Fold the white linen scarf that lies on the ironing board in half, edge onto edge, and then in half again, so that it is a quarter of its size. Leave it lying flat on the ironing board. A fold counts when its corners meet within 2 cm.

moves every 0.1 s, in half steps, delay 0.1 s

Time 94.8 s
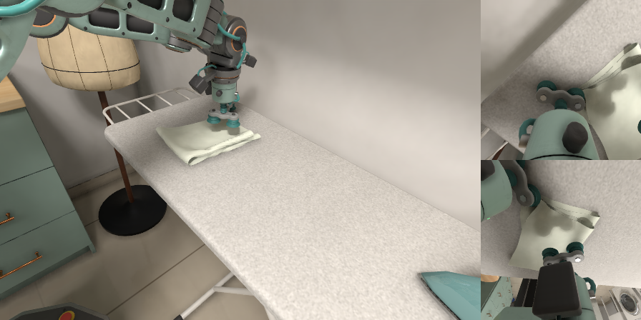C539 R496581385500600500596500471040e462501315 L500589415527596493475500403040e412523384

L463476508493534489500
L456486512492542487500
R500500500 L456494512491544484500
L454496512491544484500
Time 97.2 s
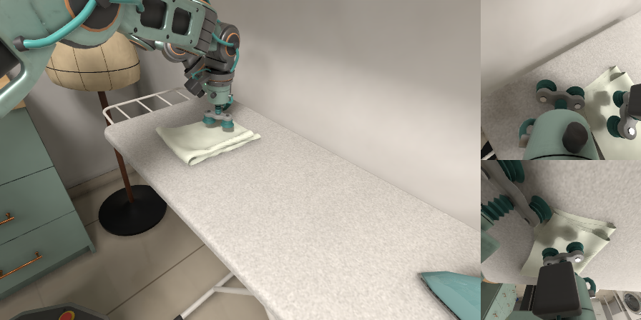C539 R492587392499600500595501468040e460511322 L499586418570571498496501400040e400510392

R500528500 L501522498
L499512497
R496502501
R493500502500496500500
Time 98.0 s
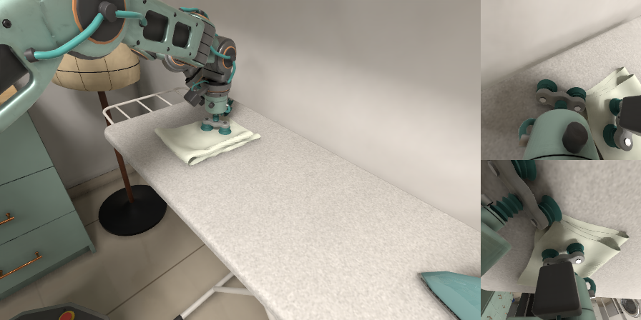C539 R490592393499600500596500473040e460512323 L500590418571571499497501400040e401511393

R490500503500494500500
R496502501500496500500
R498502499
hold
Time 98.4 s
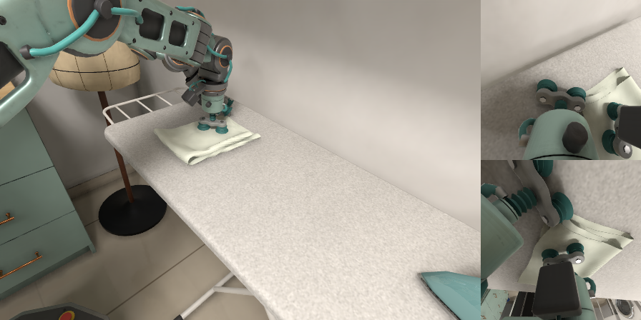C539 R489592393499600500597500477040e459512323 L500590418571570498497500400040e400512393

hold
L500484500
L497468501501502503500
R500500500 L485468501507518509500
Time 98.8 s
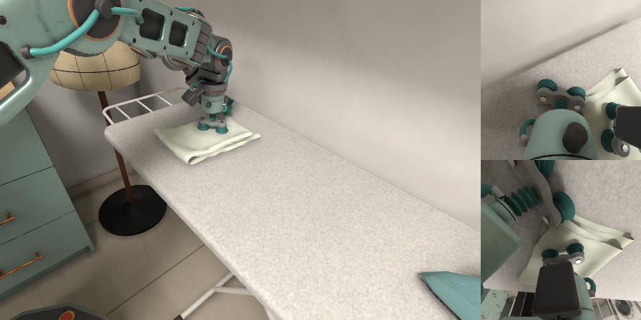C539 R489592393499600500597501477040e459512323 L500587418571571498497500400040e400510393

L470480502511536517500
L460490505512546521500
L459494507511552523500
L458498505510556520500
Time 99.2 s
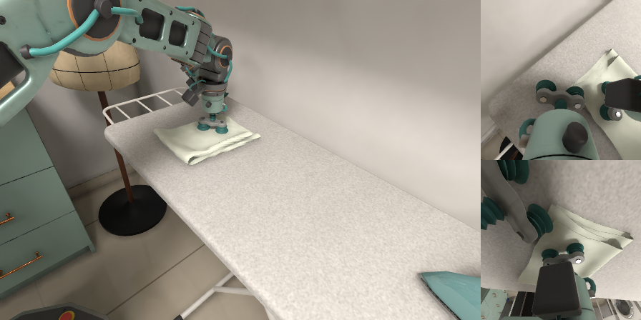C539 R489592393499600500597501477040e459512323 L492584418558580485467506406040e398509394

L456500504507556517500
L456500506504556514500
L459500507502554513500
L473500504499536508500
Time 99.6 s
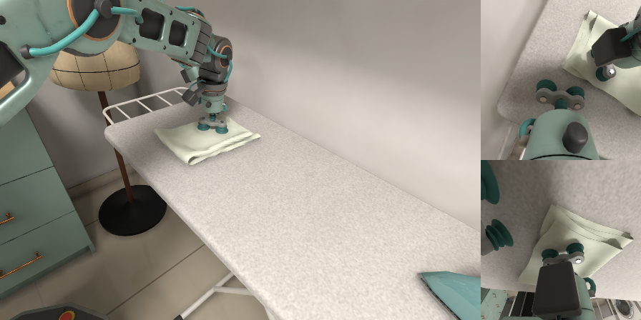C539 R489592393499600500597500477040e459512323 L484584419540586469432504426040e397514398

hold
L498500499
L500500500
hold
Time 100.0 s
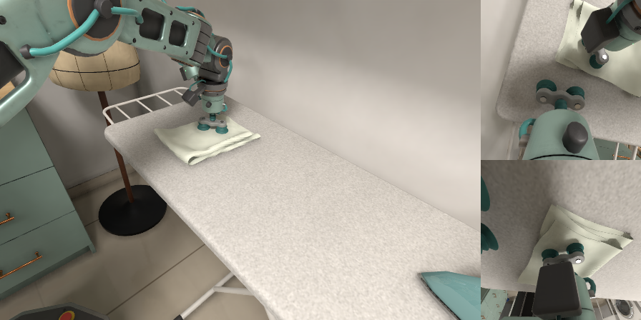C539 R489592393499600500597501477040e459512323 L482584419536587466428503431040e397516399

R500506500
R500508500
R503506499500502500500
R504504499500504500500
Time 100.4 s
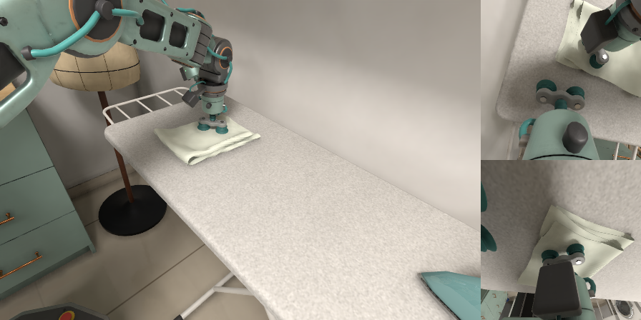C539 R489593393499600500597500476040e459512323 L482584420536587466428503431040e397516399

R509502499500506500500
R509502499500506500500
R507504498
R504504499500502500500
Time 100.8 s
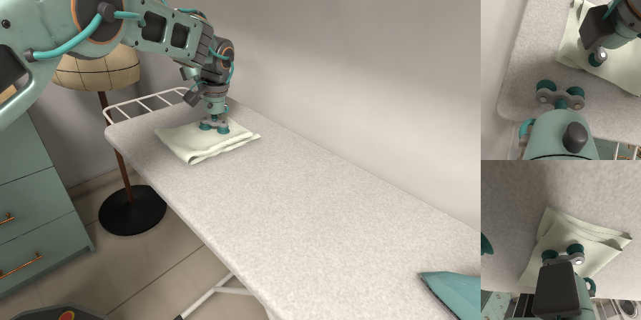C539 R490593393500600500596500473040e460513323 L482584420536587466428503431040e397516399

R503502499
hold
R503500499
R503492499
R503482499500502500500
R509476493500510500500
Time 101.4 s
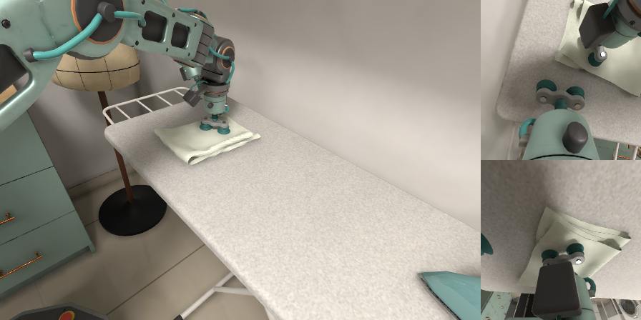C539 R490591393500600500596500472040e460512323 L482584420536587466428503431040e397516399

R518476485500522500500
R526482479500530500500
R529490476500534500500
R532496475500536500500
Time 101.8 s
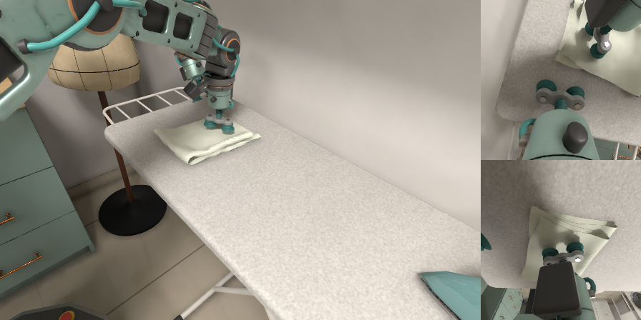C539 R494587390500600500590500457040e462509320 L482584420536587466428503431040e397516399

R529498476500536500500
R518498485500522500500
R506498494500508500500
hold
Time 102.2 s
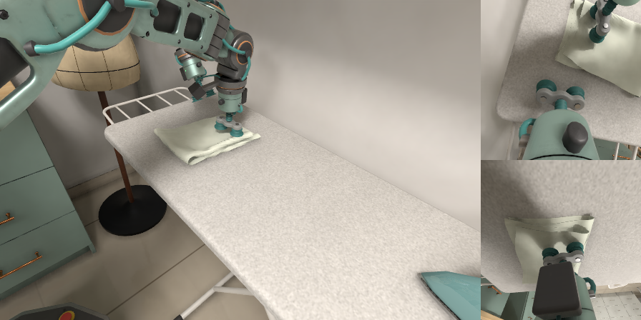C539 R499587386500600500580500440040e465508318 L482584420536587466428503431040e397516399

hold
L508500496502488501500
R500500500 L514500496504474499500
L516500495504466499500e510468470
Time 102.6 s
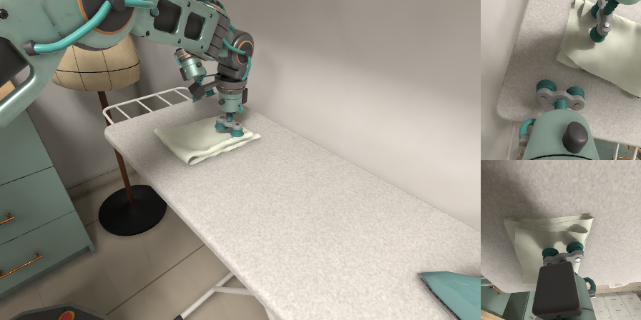C539 R499587386500600500580500440040e465508318 L483584419538587468432503427040e398513397

L516498497505464498500
L515500499503464497500
L515500501501464496500
L515498499502464494500
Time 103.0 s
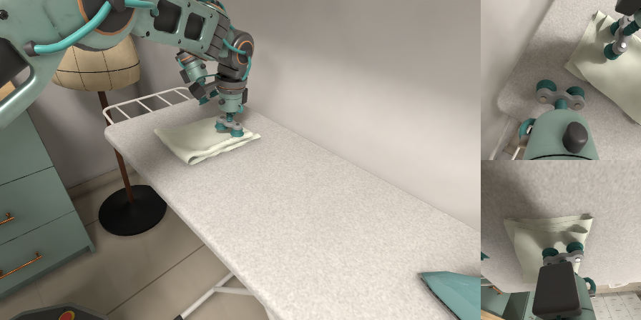C539 R499587386500600500580500440040e465508318 L487584419546587481453506412040e399507392

L515498499503464492500
L514500496501464492500
L514500496499466491500
L516500497499466489500
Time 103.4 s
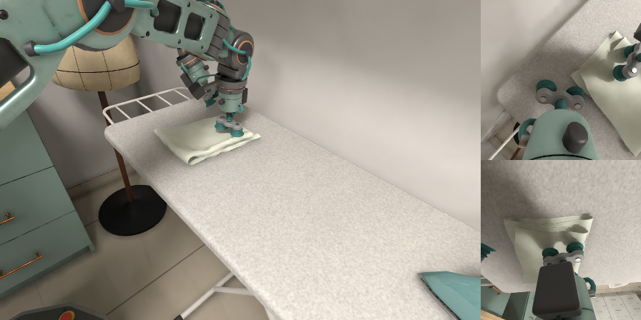C539 R499587386500600500580500440040e465508318 L490584418553584495477508403040e399503388

L515500499498466489500
L516502497498466489500
L516500497498468487500
L516500497497468484500
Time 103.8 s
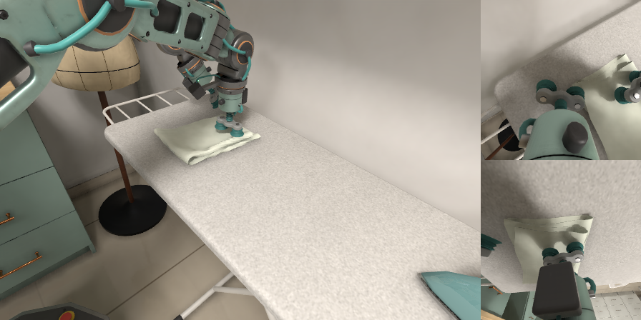C539 R499587386500600500580500440040e465508318 L493584418560580507502507400040e400501385

L515500499495468484500
L515504499495468484500e501504503
L513508498495472484500e498510512
L509512499498482489500e497514516
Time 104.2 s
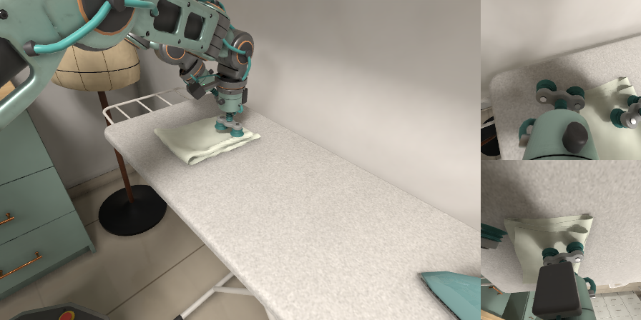C539 R499587386500600500580500440040e465508318 L496585418566573519525502403040e400502385

L504518499499492496500e499516515
L501522498e501518515
L500520500e499516515
L501514496e501514511
